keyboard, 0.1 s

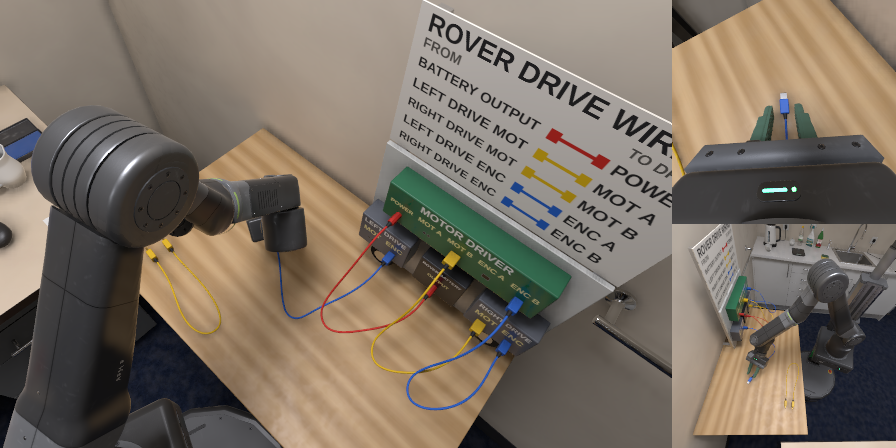R -108 791 508, -23 77 60, 93 0 37, 30. Camera 843, 5 84 53, 100 -6 0

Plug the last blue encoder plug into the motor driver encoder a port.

> a1 f7 w2 q1
